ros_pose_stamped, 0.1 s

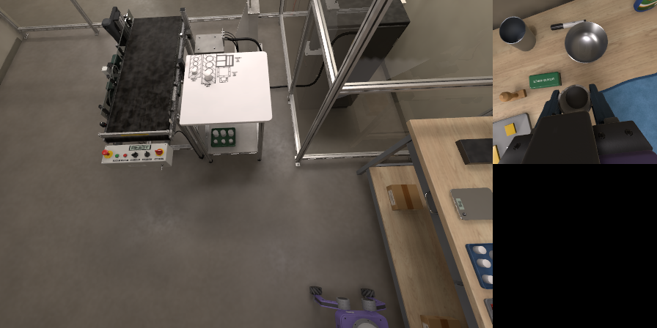R 659 -87 230, 50 -4 -87, -7 -100 0, 51. Base. Camera -740 551 1223, -5 35 -93, 100 3 -4
pose: {position: {x: 0.6594, y: -0.0870, z: 0.2297}, orientation: {x: 0.965, y: -0.035, z: 0.259, w: 0.011}}
gripper: {position: 0.0505}
base: {forward: 0.0000, left: 0.0000, turn_left: 0.000}

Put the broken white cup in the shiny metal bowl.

pose: {position: {x: 0.6653, y: -0.0889, z: 0.2293}, orientation: {x: 0.965, y: -0.035, z: 0.259, w: 0.011}}
gripper: {position: 0.0447}
base: {forward: -0.0001, left: 0.0000, turn_left: 0.000}
